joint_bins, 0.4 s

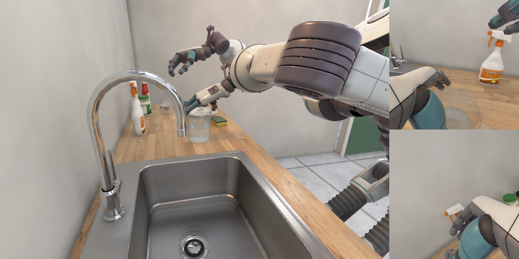R joints 149 80 -87 116 -108 58 -77, 751 -372 311, 53 62 -57, 76 -65 0, 30, tips 22 33 153, 30 83 155, 6 83 155. L joints 145 5 -96 108 59 -82 144, 673 -293 129, 24 -50 -83, -91 -42 -1, 119, tips 23 29 143, 30 -146 144, 5 -145 145. Torso joints 305. Camera 827 574 393, -14 -92 -36, -99 17 -3

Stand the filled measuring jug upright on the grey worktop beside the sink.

128 128 128 128 128 128 128 63 128 128 128 128 128 128 128 128 128 128 131 130 131 129 128 128 255 128 128 128 128 128 128 128 128 128 128
